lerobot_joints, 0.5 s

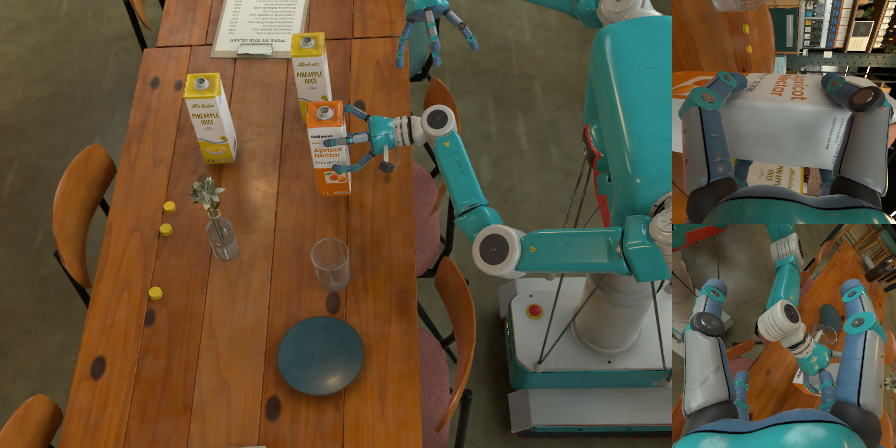R joints 67 53 -19 95 125 -90 60, 441 -154 324, -18 82 -55, 98 12 -14, 126, tips 0 -73 123, 72 0 123, 0 72 123, -72 0 123. L joints 70 1 -52 73 -23 -76 -63, 649 -60 187, 99 1 -14, 10 70 71, 96, tips 0 54 123, 53 0 123, 0 -56 123, -54 0 123. Torso joints 330. Camera 509 1073 1510, 8 -57 -82, -100 -2 -8
{"right_j1.pos": 67.3, "right_j2.pos": 53.0, "right_j3.pos": -19.2, "right_j4.pos": 95.1, "right_j5.pos": 124.6, "right_j6.pos": -90.2, "right_j7.pos": 60.3, "right_grip.pos": 100, "right_thumb_x.pos": 0.0, "right_thumb_y.pos": -72.5, "right_thumb_z.pos": 123.2, "right_index_x.pos": 72.4, "right_index_y.pos": 0.0, "right_index_z.pos": 123.3, "right_middle_x.pos": 0.0, "right_middle_y.pos": 72.4, "right_middle_z.pos": 123.3, "right_ring_x.pos": -72.4, "right_ring_y.pos": 0.0, "right_ring_z.pos": 123.3, "left_j1.pos": 69.7, "left_j2.pos": 1.3, "left_j3.pos": -51.7, "left_j4.pos": 73.4, "left_j5.pos": -23.2, "left_j6.pos": -75.7, "left_j7.pos": -62.7, "left_grip.pos": 77, "left_thumb_x.pos": 0.0, "left_thumb_y.pos": 53.9, "left_thumb_z.pos": 123.5, "left_index_x.pos": 53.3, "left_index_y.pos": 0.0, "left_index_z.pos": 123.2, "left_middle_x.pos": 0.0, "left_middle_y.pos": -56.0, "left_middle_z.pos": 123.3, "left_ring_x.pos": -54.3, "left_ring_y.pos": 0.0, "left_ring_z.pos": 123.1, "t1.pos": 329.8}

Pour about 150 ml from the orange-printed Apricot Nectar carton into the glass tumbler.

{"right_j1.pos": 67.2, "right_j2.pos": 53.0, "right_j3.pos": -19.2, "right_j4.pos": 95.3, "right_j5.pos": 124.5, "right_j6.pos": -90.1, "right_j7.pos": 60.3, "right_grip.pos": 100, "right_thumb_x.pos": 0.0, "right_thumb_y.pos": -72.5, "right_thumb_z.pos": 123.2, "right_index_x.pos": 72.3, "right_index_y.pos": 0.0, "right_index_z.pos": 123.3, "right_middle_x.pos": 0.0, "right_middle_y.pos": 72.3, "right_middle_z.pos": 123.3, "right_ring_x.pos": -72.3, "right_ring_y.pos": 0.0, "right_ring_z.pos": 123.3, "left_j1.pos": 69.7, "left_j2.pos": 14.2, "left_j3.pos": -44.2, "left_j4.pos": 92.0, "left_j5.pos": -13.4, "left_j6.pos": -81.1, "left_j7.pos": -75.4, "left_grip.pos": 65, "left_thumb_x.pos": 0.0, "left_thumb_y.pos": 26.6, "left_thumb_z.pos": 120.4, "left_index_x.pos": 12.4, "left_index_y.pos": 0.0, "left_index_z.pos": 114.3, "left_middle_x.pos": 0.0, "left_middle_y.pos": -14.3, "left_middle_z.pos": 116.3, "left_ring_x.pos": -12.7, "left_ring_y.pos": 0.0, "left_ring_z.pos": 115.0, "t1.pos": 330.1}
